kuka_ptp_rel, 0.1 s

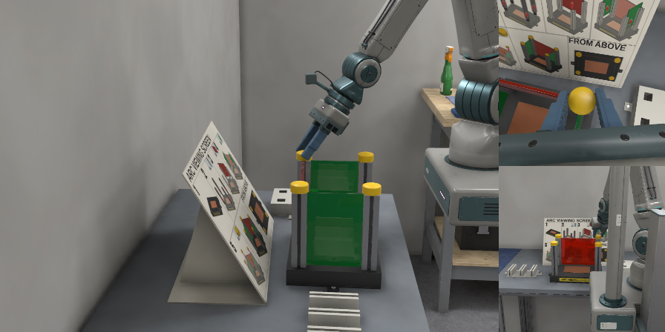R joints -44 13 -22 135 0 -2 8, 497 171 215, 56 16 -81, 28 -96 0, 35. Torso joints 614. Base. Camera 495 1586 619, 9 -95 -30, -100 -9 -2

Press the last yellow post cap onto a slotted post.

PTP_REL {A1 0.42, A2 -0.01, A3 0.33, A4 0.08, A5 -0.10, A6 -0.11, A7 0.00}
GRIP(53.3)
